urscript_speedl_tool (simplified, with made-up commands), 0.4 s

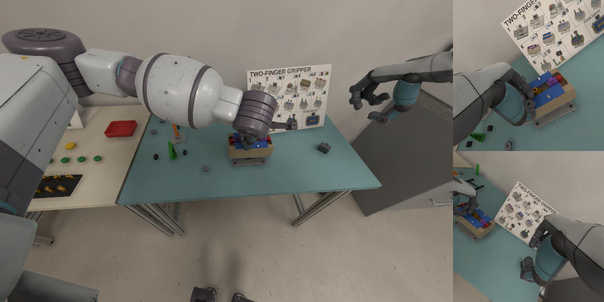R 382 260 347, 0 100 0, -26 0 97, 13, tips 24 34 133, 26 82 135, 9 54 93. L 74 427 393, -1 100 2, 6 2 -100, 23, tips 21 -36 153, 34 -80 154, 9 -79 154. Base. Head 11 51. Camera 559, 0 77 63, 100 0 0

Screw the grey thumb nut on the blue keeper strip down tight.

right: speedl(in_tool([0.000, 0.000, 0.000, 0.00, 0.00, 0.00]), a=5)
right: rq_move(225)
right: set_thumb([0.000, 0.000, 0.000])
right: set_index([0.000, 0.000, 0.000])
right: set_middle([0.000, 0.000, 0.000])
left: speedl(in_tool([0.000, -0.001, 0.001, -0.01, 0.02, 0.62]), a=5)
left: rq_move(217)
left: set_thumb([0.002, -0.010, -0.003])
left: set_index([-0.002, 0.005, -0.002])
left: set_middle([0.000, 0.005, -0.002])
set_base([0.000, 0.000, 0.000])
set_head([0.00, 0.00])
